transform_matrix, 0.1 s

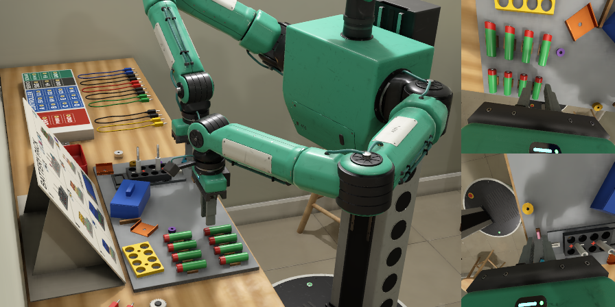R 417 -171 913, -1 0 -100, 96 -29 0, 18. L 532 56 914, 0 0 -100, -30 -95 0, 26. Camera 1294 1138 1767, -53 -71 -46, -81 59 3
right matrix: 0.293 0.956 -0.005 0.417 0.956 -0.293 -0.001 -0.171 -0.002 -0.005 -1.000 0.913; gripper: 0.018
left matrix: 0.954 -0.299 0.000 0.532 -0.299 -0.954 -0.001 0.056 0.001 0.001 -1.000 0.914; gripper: 0.026

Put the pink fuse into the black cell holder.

right matrix: 0.293 0.956 -0.005 0.417 0.956 -0.293 -0.001 -0.171 -0.002 -0.005 -1.000 0.910
left matrix: 0.954 -0.299 0.000 0.532 -0.299 -0.954 -0.002 0.056 0.001 0.001 -1.000 0.914
